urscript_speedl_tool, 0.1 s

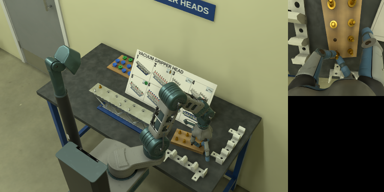R 261 1525 1121, 0 100 0, 97 0 26, 6, tips 0 -11 157, 103 0 153, 0 14 157, -103 0 153. Base. Camera 1579, -2 71 70, 100 3 0

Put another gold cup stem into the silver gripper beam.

speedl(in_tool([0.000, 0.000, -0.064, 0.00, 0.00, 0.00]), a=5)
rq_move(255)
set_thumb([0.000, 0.000, 0.000])
set_index([0.000, 0.000, 0.000])
set_middle([0.000, 0.000, 0.000])
set_ring([0.000, 0.000, 0.000])
set_base([0.000, 0.000, 0.00])
